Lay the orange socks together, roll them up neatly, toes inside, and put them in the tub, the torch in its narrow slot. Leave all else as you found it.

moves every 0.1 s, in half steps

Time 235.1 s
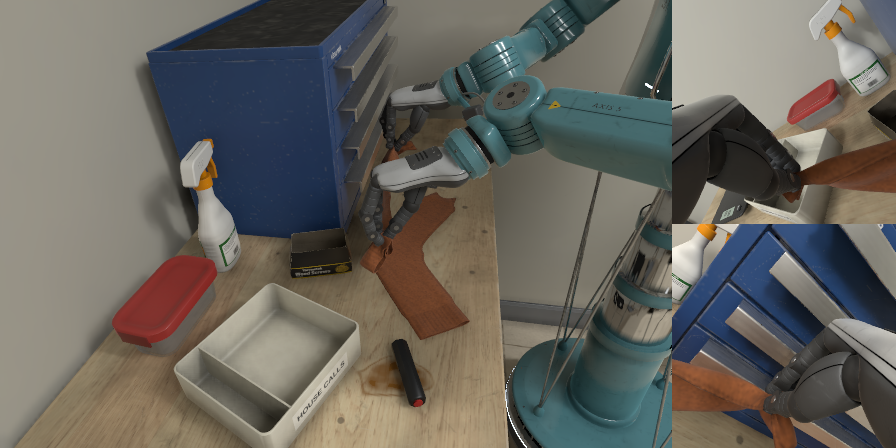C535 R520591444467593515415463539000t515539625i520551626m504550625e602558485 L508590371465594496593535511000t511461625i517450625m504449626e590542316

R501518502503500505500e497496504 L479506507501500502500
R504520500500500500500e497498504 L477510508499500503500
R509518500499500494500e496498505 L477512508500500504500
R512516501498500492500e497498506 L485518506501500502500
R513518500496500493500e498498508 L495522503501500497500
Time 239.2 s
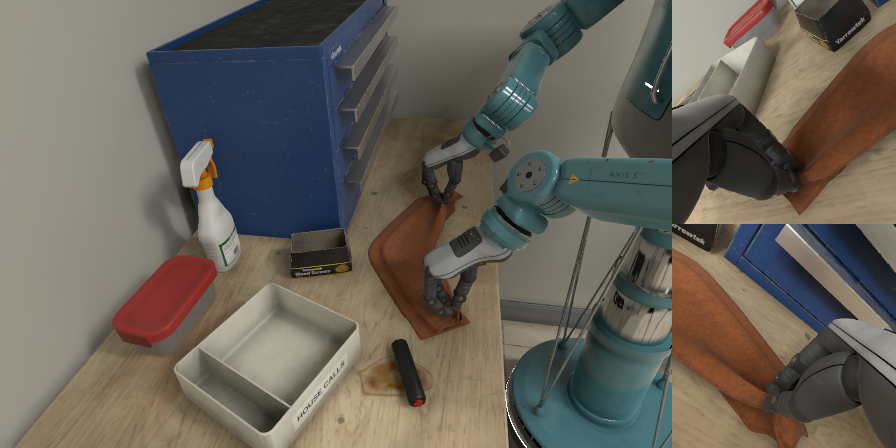C535 R543622441501600500409501542000t515539625i520551626m504550625e604561491 L532622367500600501599500512000t511461625i517450625m504449626e596546314

R496500502500502500500 L497502499
R493502504500504500500 L493502499499498498500
R488504504500506500500 L488504499
R487504505500506500500 L486504499500496500500e488500507
R487504505500506500500 L484504500e489502508
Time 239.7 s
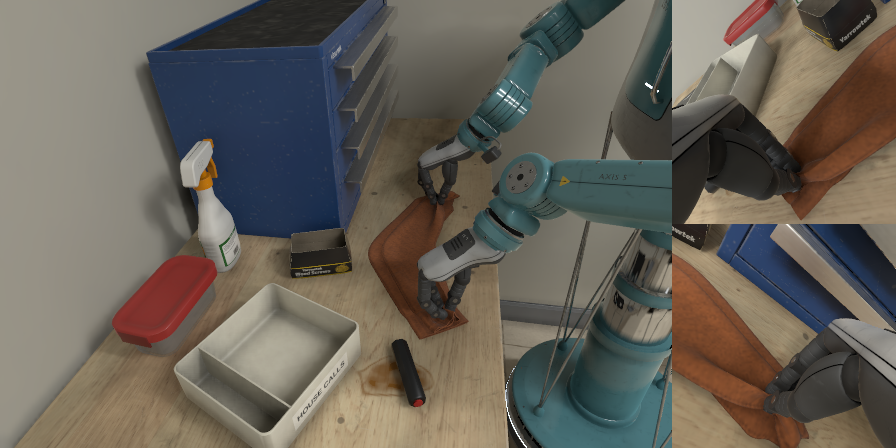C535 R540623442501600500411501545000t515539625i520551626m504550625e604560489 L529623367500600500599500514000t511461625i517450625m504449626e594546315

R487504505500506500500 L486504499498498501500
R488504504 L488504499498498501500
R490502503500504500500 L488502499500498500500
hold
L497500499
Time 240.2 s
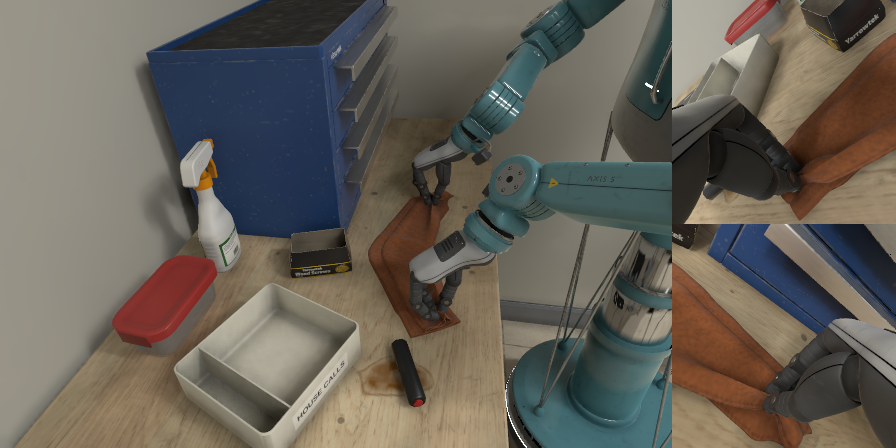C535 R538623442501600500412501548000t515539625i520551626m504550625e603560487 L526623367500600500599500515000t511461625i517450625m504449626e593547317

R500502500
hold
hold
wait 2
R498490501501500502500 L498490501499500503500
R498482501500498504500 L496478502498500505500
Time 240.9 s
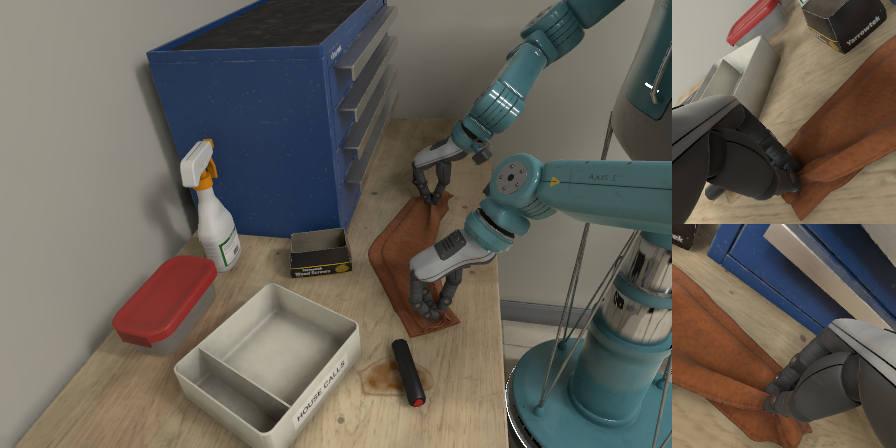C535 R538622443500600500412500548000t515539625i520551626m504550625e603560487 L526622367499600500599501515000t511461625i517450625m504449626e593547317

R496476502501498506500 L495470503498500508500
R496474500504498507500 L493468504498500510500
R495470498505498509500 L492466502498502510500
R495468498505498509500e490488507 L490466503498502510500
R495468498505498509500e489486508 L488464504498502513500
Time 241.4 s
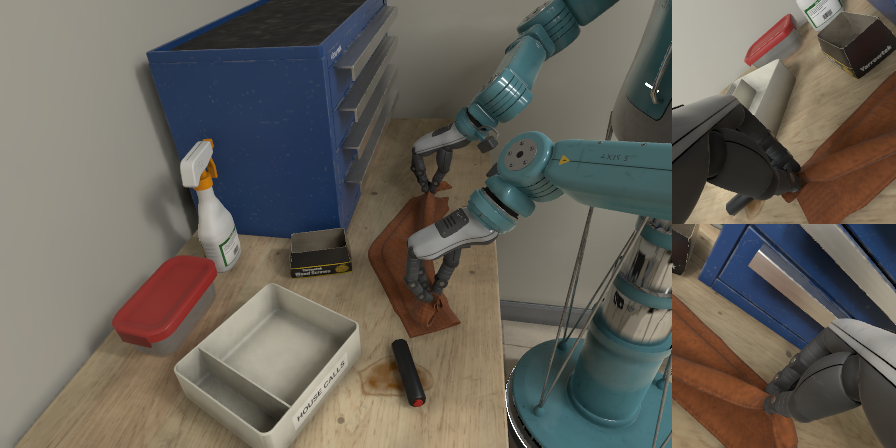C535 R536615443493600504412492546000t515539625i520551626m504550625e602558489 L524613368490599498598510514000t511461625i517450625m504449626e593545315

R493468499505498509500 L485462506498500513500
R491466500505498509500 L482462505498500513500
R488464499505498509500 L480462504498502513500
R487466500506498511500 L478462505498502513500
R487466500506498511500 L473462505498500513500
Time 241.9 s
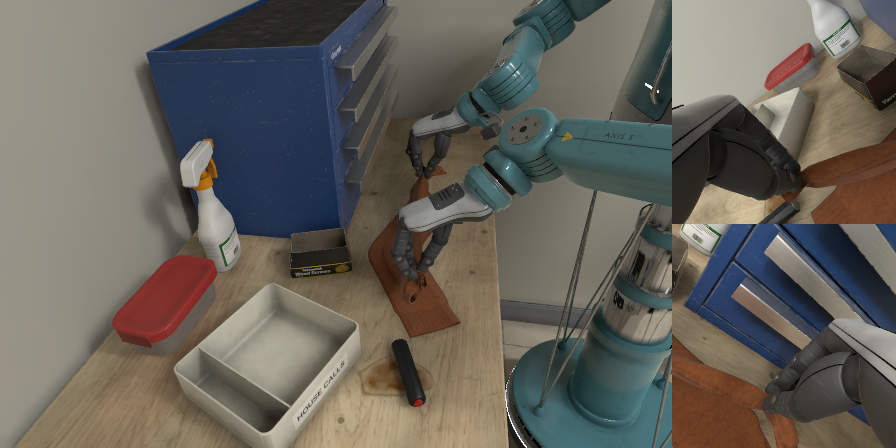C535 R533606443484598508412482544000t515539625i520551626m504550625e600555491 L518603369478598496597522513000t511461625i517450625m504449626e593543315

R485468501506498511500 L472466506499500512500
R481468503506500511500 L470468507498502513500
R480468501506500511500 L468470508499502514500
R479470502504500512500 L466474509499502514500
R479472502504498512500 L464478508499502514500e486502512
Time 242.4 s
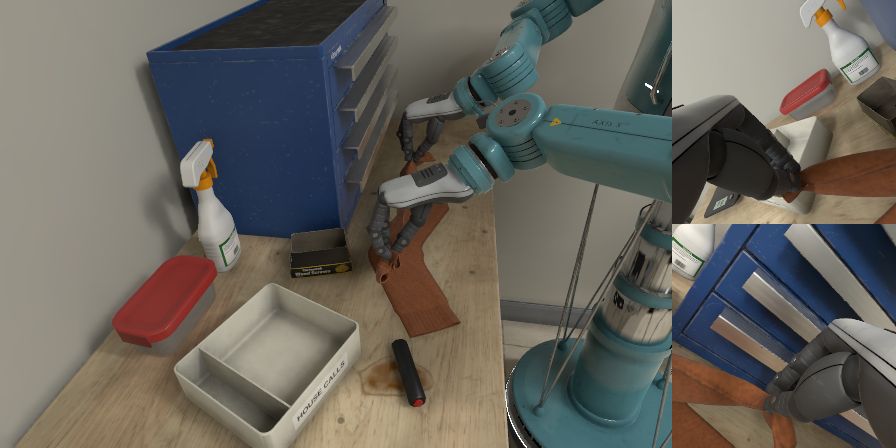C535 R528597444475596512414472542000t515539625i520551626m504550625e598552490 L510595371467594496594533511000t511461625i517450625m504449626e591544316

R479476502506498511500 L464482508498502513500
R477480503507498512500 L464486508498500513500
R476482502506498515500 L465490507499500512500
R476484502505498513500 L467492506499502512500
R478488501505498513500e494488492 L470494507499502512500
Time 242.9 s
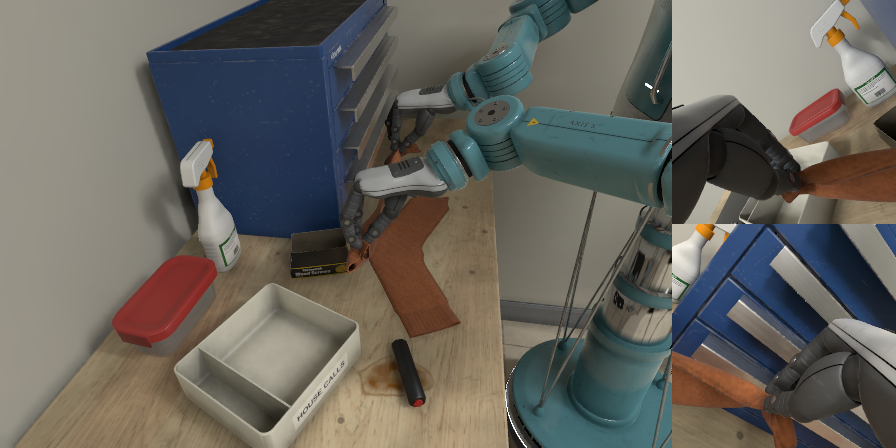C535 R521592444464592516417461539000t514539625i520551626m504550625e597550489 L500592373457590495590543509000t511461625i517450625m504449626e587546320

R479492502507498512500 L472496506498502510500
R480494501506498511500 L475498504499500507500
R488498499 L486498503500500504500
hold
hold
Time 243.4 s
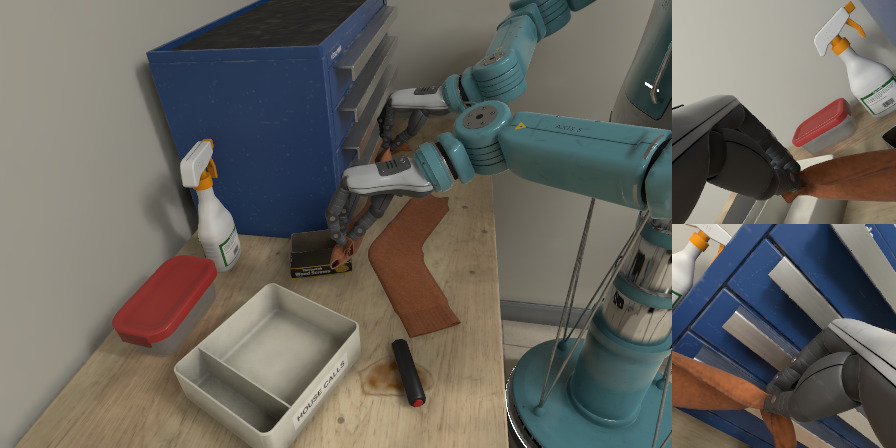C535 R518591444459589519419455537000t514539625i520551626m504550625e596548488 L496591374453588495588547509000t511461625i517450625m504449626e586548323

hold
hold
hold
hold
hold
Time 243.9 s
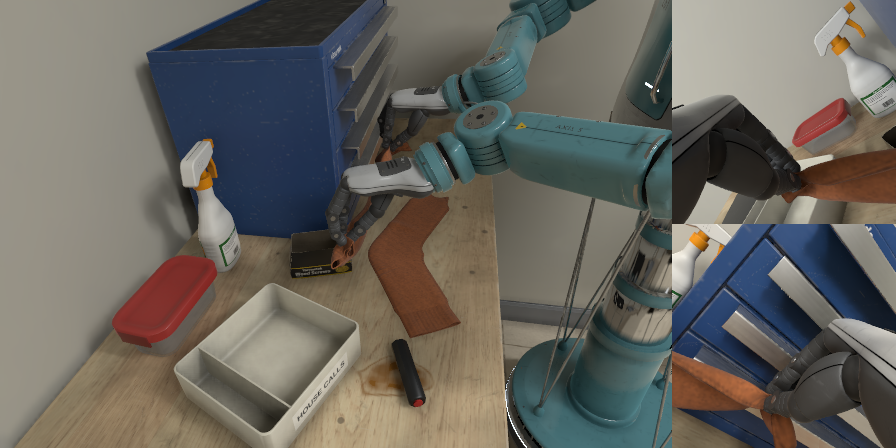C535 R518591444459589519419455537000t514539625i520551626m504550625e596548488 L496591374453588495588547509000t511461625i517450625m504449626e586548323

hold
hold
hold
hold
hold
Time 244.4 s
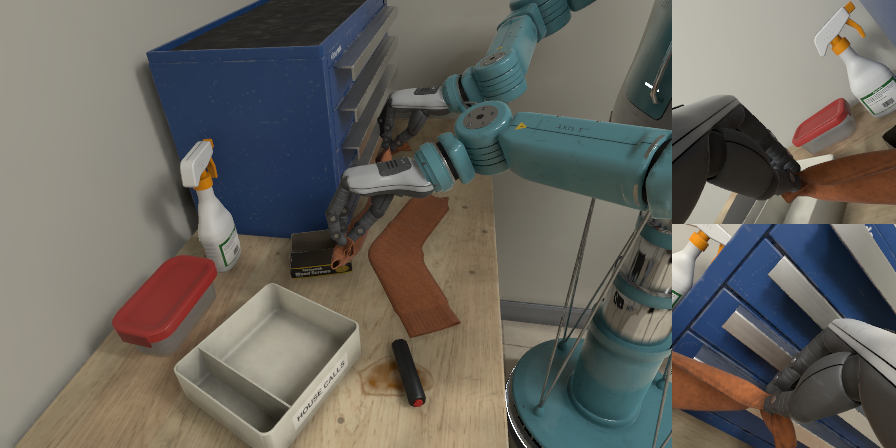C535 R518591445459589519419455537000t514539625i520551626m504550625e596548488 L496591374453588495588547509000t511461625i517450625m504449626e586548323

L500502500
R500508500 L504506500
R502514499500502500500 L508512498501502497500
R504520500 L512518496502502495500
R504520500499502498500 L515520494502500495500
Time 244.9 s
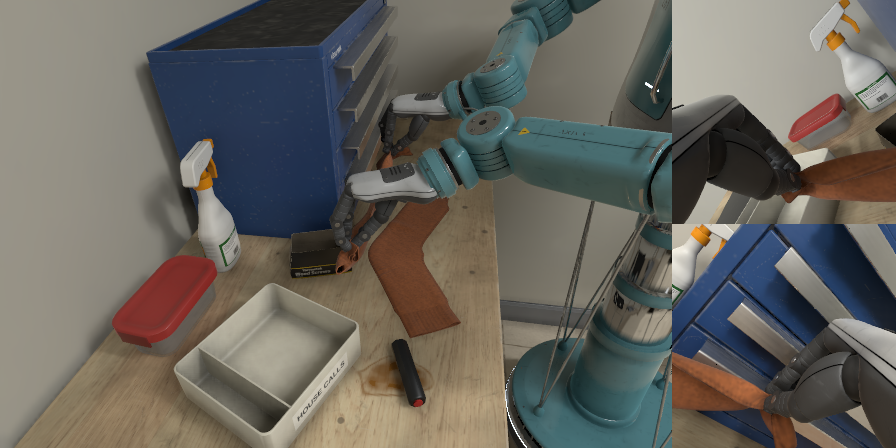C535 R518594445459589519419455538000t514539625i520551626m504550625e597549487 L498594373455589496589545509000t511461625i517450625m504449626e587548322

R505522502497500495500 L515520494501500493500
R507520501495500491500 L516520496500500491500
R509522500494500489500 L516522496501498488500
R510522502493500488500 L518522495502498487500
R512522501495500487500 L520522494502498487500
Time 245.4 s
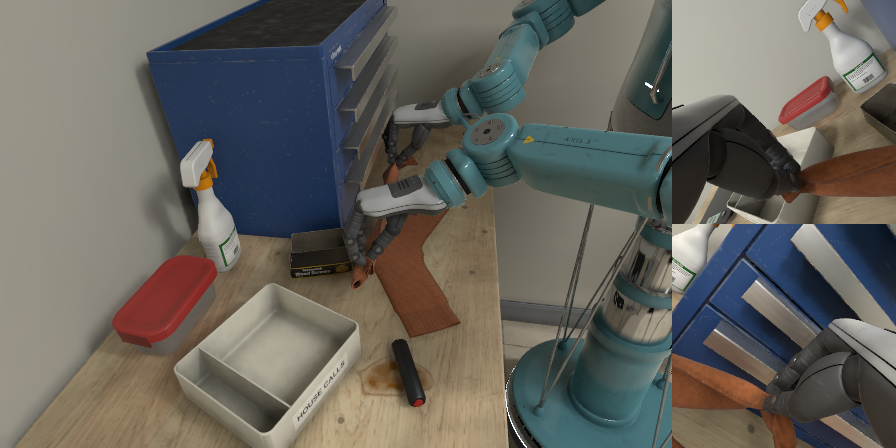C535 R521600445467593515416464540000t514539625i520551626m504550625e598551487 L502600372464593496592537510000t511461625i517450625m504449626e588548321

R513522500495500487500 L520522496501498488500
R515524499493500488500 L522522495501498488500
R516524500493500488500 L522522495501500488500
R515524499494500489500 L524522494501500488500
R517524498496500488500 L526522493502500487500
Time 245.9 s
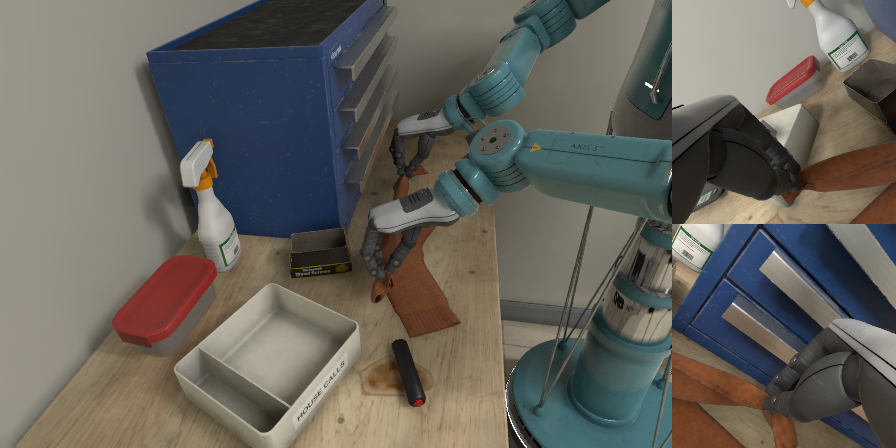C535 R525607444477597510412475541000t514539625i520551626m504550625e599554488 L509606371474596497596527511000t511461625i517450625m504449626e589547320

R518524499496500488500e501504506 L526520493503500489500e503490489
R518522499495500491500 L526520493502500490500
R518520499495500491500 L524520494501500488500
R520522499496500488500 L524522494501500488500
R519520497496500488500 L526522493501500488500
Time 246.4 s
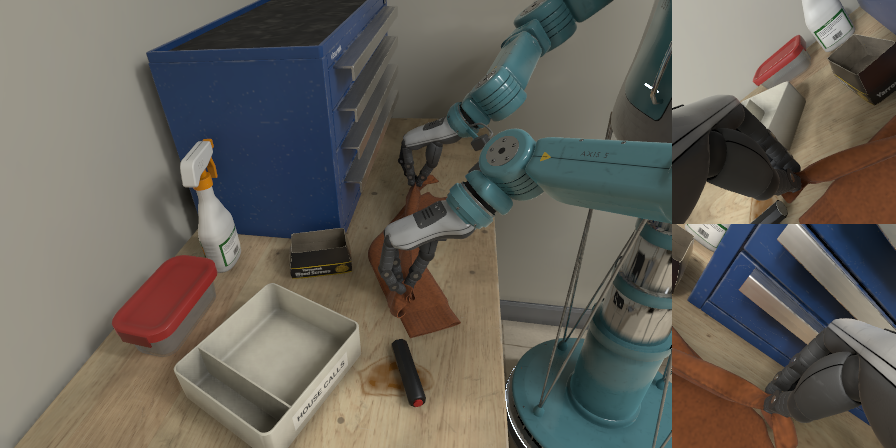C535 R530612444487599507410485542000t514539625i520551626m504550625e600555489 L516611369483599498598517511000t511461625i517450625m504449626e591546318

R519520497494500489500 L526520493501500488500
R519518497494500489500 L524518494502500487500
R517520498494500489500 L522518495502500487500
R514520497496500488500 L520520494501500488500
R511520499497500490500 L518520495502500490500
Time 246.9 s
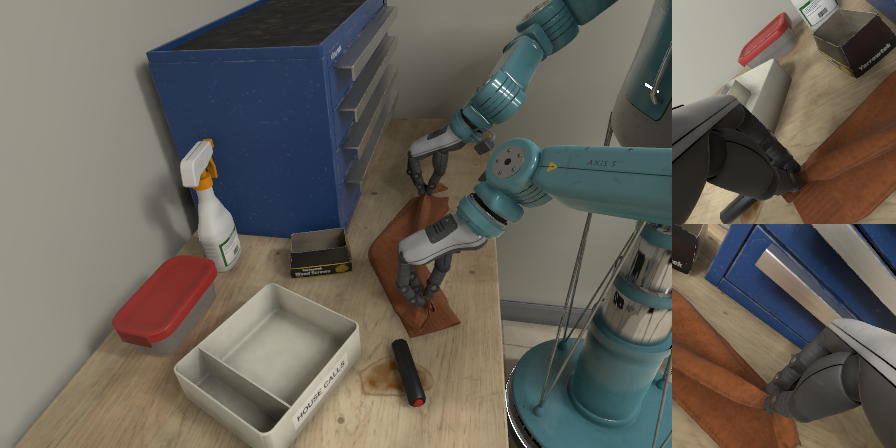C535 R535618443496600502410496542000t514539625i520551626m504550625e602558490 L522616367494600499599506512000t511461625i517450625m504449626e592545316

R509520500496500493500 L514522497502500490500
R507520501497500495500 L510522497501500493500
R505518502497500495500 L506522499501500493500
R503516501 L504520498
R500510500499500498500 L502512499
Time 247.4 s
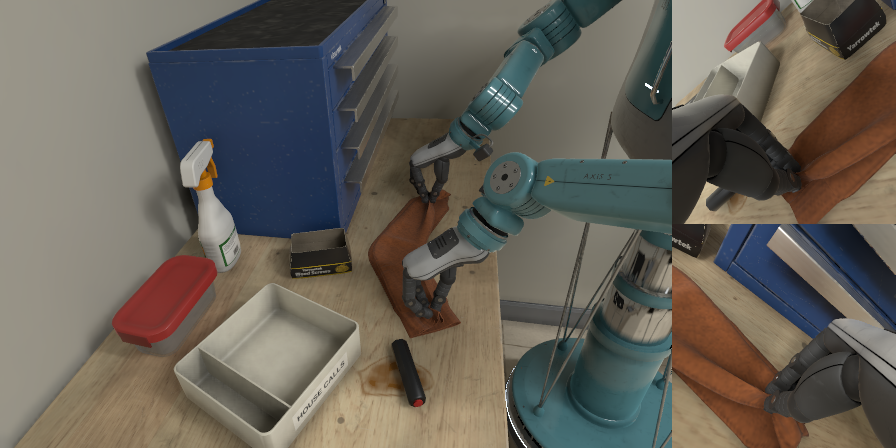C535 R537622443500600500409500542000t514539625i520551626m504550625e603559489 L524622367499600500599501512000t511461625i517450625m504449626e592547317

R500504500
hold
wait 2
R504502498t502519493m501496498 L504500500t506480493i502513495m501506497
R507502496t502509496i500497498m501504500 L507502501t505490497i502506498m500498499
R510502497t501490500i501516502m500514501 L509502500t504509500i502486502m500487500
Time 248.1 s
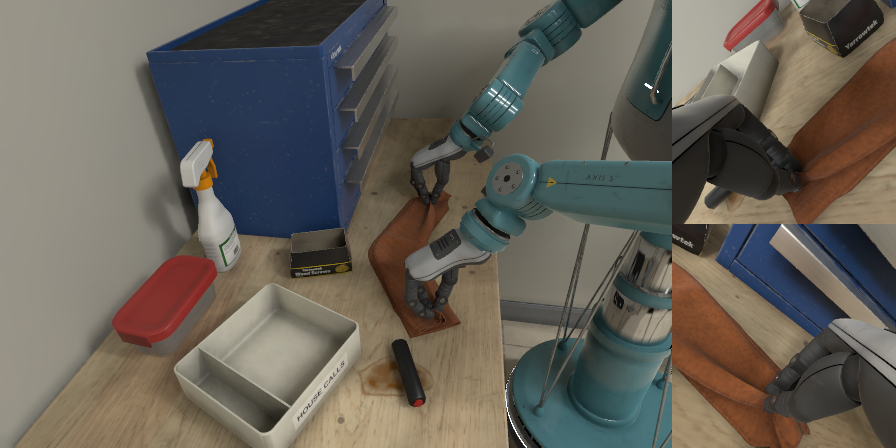C535 R537623442501600500409501542000t514539625i520551626m504551625e603560489 L525622367499600500599501512000t512462625i519450625m504448626e593547317

R510502497t501477499i501525500m500526501 L510502502t503523500i502473501m500476501
R509504495t501475499i500527500m500520500 L510502502t503526500i502472500m500480500
R508504494t500483499i500518498m500516500 L509502500t501518499i501481498m500485499
R509502495i500509498 L509502500t500507499i500493499m500492499
R509500495i500503499 L509502500
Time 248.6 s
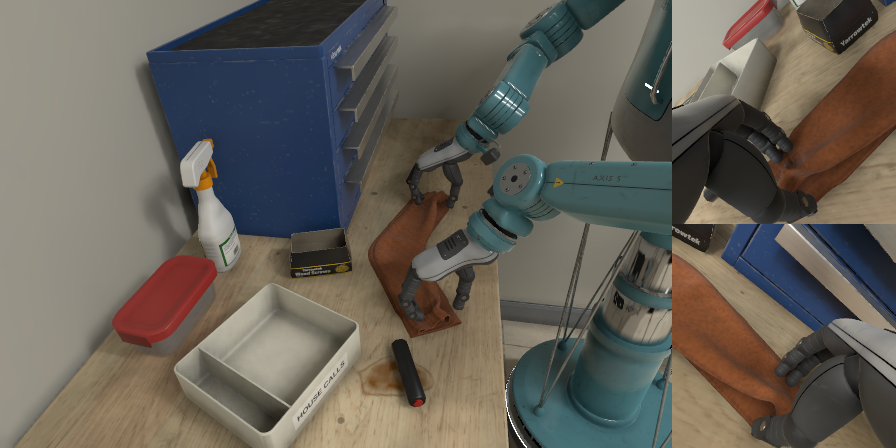C535 R540623441501600500409501542049t515515624i521579626m504578625e604561489 L527623367499600500599501512049t515486624i521421625m504423625e594547316

R506496499 L505496502
R502488499e494492506 L503488501t500499500
R498480501e491488509 L500480500t500499500
R498474501 L500474500
R501472502 L500472500
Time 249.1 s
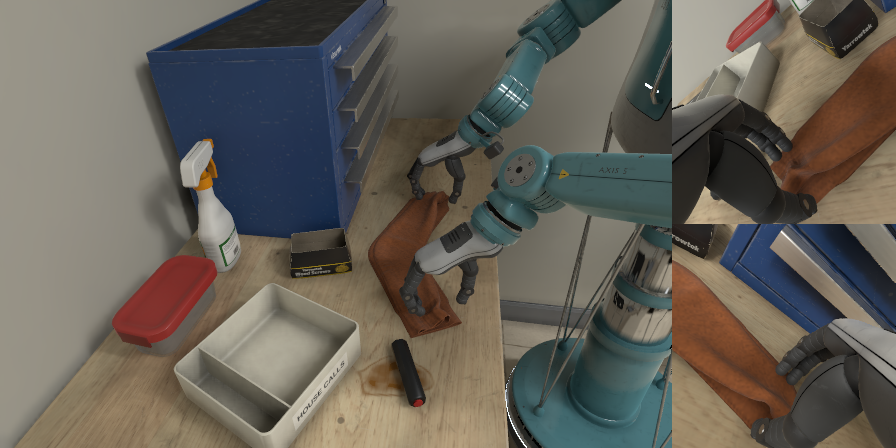C535 R540620441500600500409500542051t515514624i521579625m504579625e603559491 L528619367499600500599501512050t515486624i521421626m504421625e594545315

R501470502 L502472499
R500470500 L500472500
R500472500 L500472500
R500478500e491486505 L500478500
R500486500e489484506 L500484500
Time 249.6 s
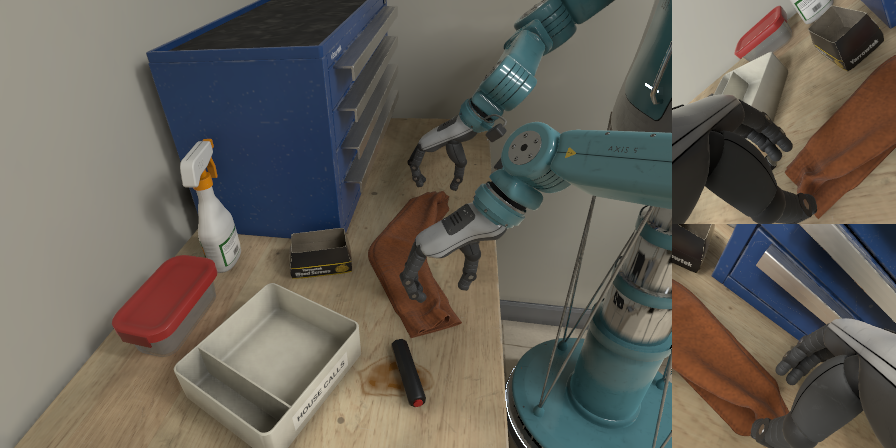C535 R540613441500600500409501542051t515514624i521579625m504579625e601557493 L528612367499600500599501512050t515486624i521421626m504421625e594542313

R500492500 L500490500
hold
L500500500
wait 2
B500501500
L504500498 B500502498
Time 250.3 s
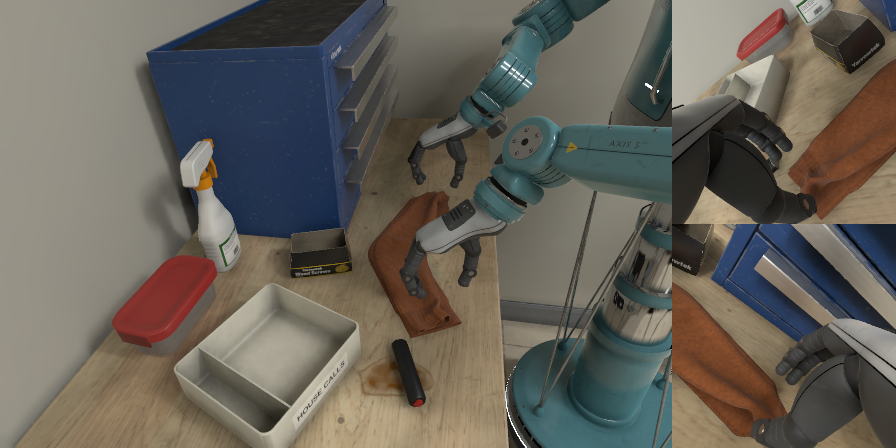C535 R540612441501600500409501542051t515514624i521579625m504579625e600556493 L528611367499600500599501512050t515486624i521421626m504421625e594541313

L506500494500498500500 B500502495
L511500492500496500500 B501503493
R500500500 L514500492500496500500 B502504491
L517500489500496500500 B502506488
L519502485500494500500 B502507486
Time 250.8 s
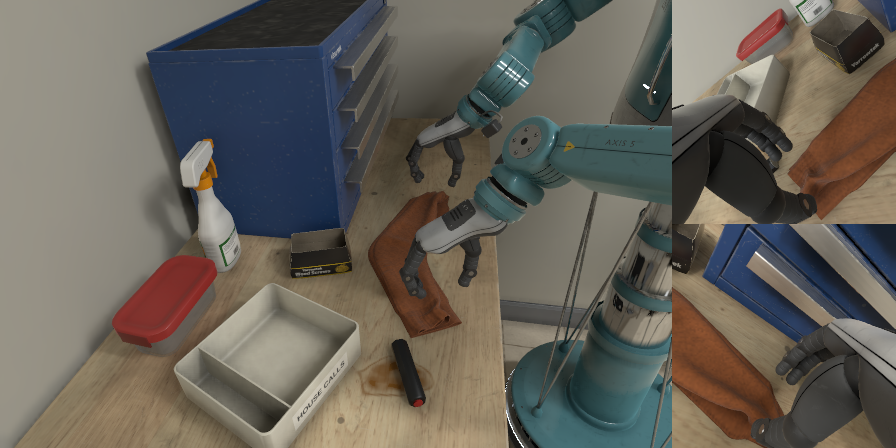C535 R540612443501600500411501546051t515514624i521579625m504579625e601556493 L528611367499600500599501511050t515486624i521421626m504421625e591540311

L523500483500492500500 B502507484
L525500482499492498500 B503508483
L527500483499492498500 B503509481
L528500480500492500500 B503509480
L532500479500492500500 B503509479
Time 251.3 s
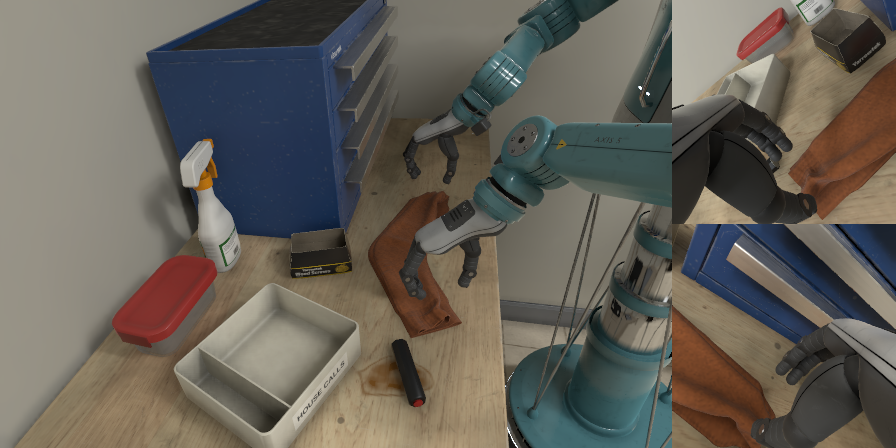C535 R538612447501600500414501552051t515514624i521579625m504579625e603556492 L528611367499600500599501512050t515486624i521421626m504421625e584537308

L534500479500490500500 B504510478
L534500479500490500500 B504511477
L533502478500490500500 B504511476
L533502478500490500500 B503511476
L536500478499490498500 B503511477
